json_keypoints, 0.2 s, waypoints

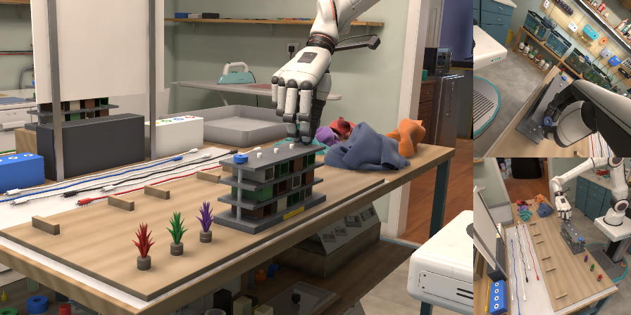R 524 -69 1013, 2 0 -100, -4 100 0, 19, tips 21 45 177, 35 87 179, 9 84 178, -14 57 93, -30 55 84. Base. Camera -74 975 1233, 59 -78 -23, -79 -61 3
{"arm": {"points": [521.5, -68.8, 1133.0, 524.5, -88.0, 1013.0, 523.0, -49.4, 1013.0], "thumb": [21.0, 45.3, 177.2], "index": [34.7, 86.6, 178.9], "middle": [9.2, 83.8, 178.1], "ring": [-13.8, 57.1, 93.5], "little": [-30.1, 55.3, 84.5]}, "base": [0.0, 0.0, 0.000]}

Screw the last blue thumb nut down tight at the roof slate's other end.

{"arm": {"points": [522.6, -69.5, 1131.9, 523.3, -81.7, 1011.9, 522.5, -57.4, 1011.9], "thumb": [22.0, 50.3, 175.2], "index": [33.7, 82.6, 176.9], "middle": [9.2, 81.8, 177.1], "ring": [-13.9, 57.7, 92.4], "little": [-29.8, 55.3, 84.7]}, "base": [-0.3, 0.8, 0.000]}
